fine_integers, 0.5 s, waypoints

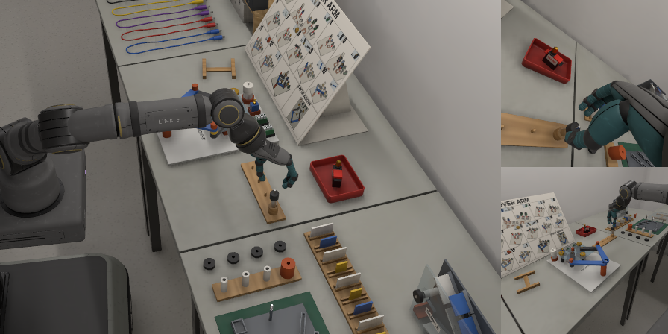R 604 -183 97, 0 0 -100, 94 -35 0, 37, tips 13 14 104, 18 64 105, 3 64 105. Camera 353 -1159 1134, 14 69 -71, 99 -16 4
60443,-18295,9725,-25766,-17924,-53,3701,1299,1433,10438,1753,6392,10533,323,6397,10550

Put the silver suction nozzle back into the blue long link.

60350,-19572,6489,-25695,-18035,-47,3754,1313,1426,10439,1750,6447,10530,328,6461,10544
